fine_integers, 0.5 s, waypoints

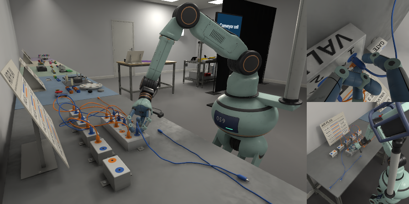R 555 -61 57, 57 58 -58, 40 42 82, 27, tips 0 29 103, 15 9 146, -16 8 147. Base. Camera 876 538 390, -53 -80 -30, -84 55 1
55527,-6146,5744,9364,23324,11967,2681,0,2884,10262,1509,875,14624,-1583,843,14651,0,0,0

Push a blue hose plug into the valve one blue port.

55180,-6538,7004,9365,23324,11971,2636,0,2874,10269,1477,874,14629,-1551,841,14658,7,10,-1
